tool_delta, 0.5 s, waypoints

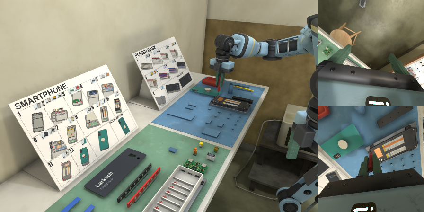R 307 498 1199, 0 100 0, 70 0 -71, 11. L 317 377 416, 0 100 0, 8 0 -100, 110. Base. Camera 1418, 0 46 89, 100 0 0

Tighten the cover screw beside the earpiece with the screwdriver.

R501500498500501456495 L500500500 B500500500
